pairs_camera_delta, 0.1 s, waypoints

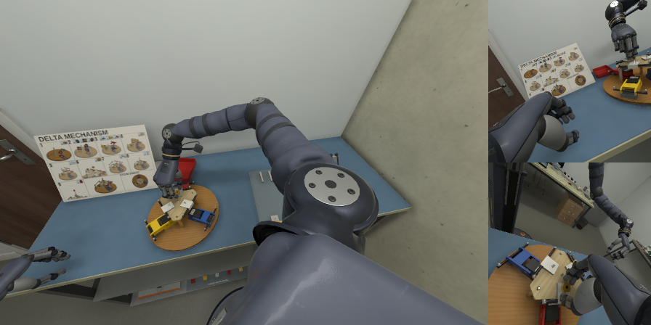R -261 111 634, 0 70 72, -28 69 -67, 22, tips 15 29 124, 24 65 126, 6 65 126, -10 41 66, -21 39 60. L -544 305 485, 27 34 90, 19 90 -40, 20, tips 15 -30 124, 21 -64 126, 4 -64 125, -12 -65 122, -27 -67 110. Base. Head -55 46. Camera 660, 0 -70 -72

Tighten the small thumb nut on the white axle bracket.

R: position x=-1 y=+0 z=+0 rotation rx=+0.5 ry=-18.1 rz=-19.3 grip=+1 thumb thumb_x=+0 thumb_y=+0 thumb_z=+1 index index_x=+0 index_y=+0 index_z=+0 middle middle_x=+0 middle_y=-1 middle_z=-1 ring ring_x=+0 ring_y=+0 ring_z=-1 little little_x=+0 little_y=+0 little_z=+0 | L: position x=+0 y=+0 z=-1 rotation rx=+0.2 ry=-0.1 rz=-0.1 grip=-1 thumb thumb_x=+0 thumb_y=+0 thumb_z=+0 index index_x=+0 index_y=+0 index_z=+0 middle middle_x=+0 middle_y=+1 middle_z=+0 ring ring_x=+0 ring_y=-2 ring_z=+0 little little_x=+0 little_y=-1 little_z=+0 | base forward=+0 left=+0 turn_left=+0.0 | head pan=+0.5 tilt=+0.1
